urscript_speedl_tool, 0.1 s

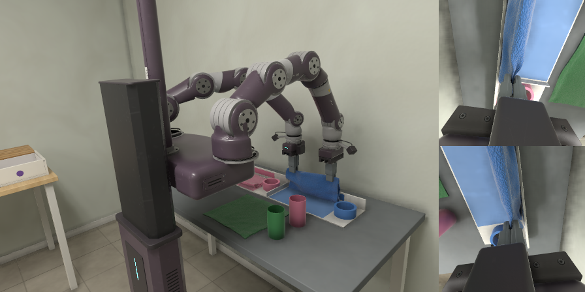R 399 479 1091, 0 100 -1, 76 0 65, 5. L 286 486 1223, 0 100 0, -77 0 -64, 7. Base. Camera 593, -2 28 96, 100 7 0

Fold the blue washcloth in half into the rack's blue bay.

speedl(in_tool([0.001, -0.129, 0.117, 0.00, 0.00, 0.00]), a=5) # right
rq_move(255) # right
speedl(in_tool([0.000, 0.143, 0.115, 0.00, 0.00, 0.00]), a=5) # left
rq_move(238) # left
set_base([0.000, 0.000, 0.00])
